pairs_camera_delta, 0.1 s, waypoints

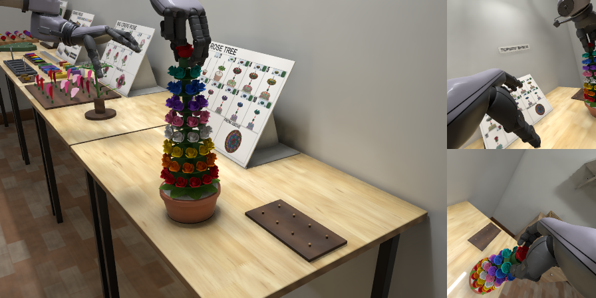R -66 -170 754, -1 92 39, 62 30 -72, 42, tips 15 18 124, 23 75 125, 5 75 125, -11 40 66, -27 38 60. L -283 -234 1090, 59 81 0, -81 58 7, 96, tips 15 12 123, 26 -105 124, 5 -106 125, -16 -106 122, -40 -102 103. Base. Camera 468, 0 -92 -39

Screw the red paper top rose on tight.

R: position x=+0 y=+0 z=+0 rotation rx=+0.0 ry=-4.8 rz=-2.3 grip=+1 thumb thumb_x=+0 thumb_y=+0 thumb_z=+0 index index_x=+0 index_y=+1 index_z=+0 middle middle_x=+0 middle_y=+0 middle_z=+0 ring ring_x=+0 ring_y=+1 ring_z=+0 little little_x=+0 little_y=+0 little_z=+0 | L: position x=-1 y=+0 z=+0 thumb thumb_x=+0 thumb_y=+0 thumb_z=+0 index index_x=+0 index_y=+0 index_z=+0 middle middle_x=+0 middle_y=+0 middle_z=+0 | base forward=+1 left=-1 turn_left=+0.0
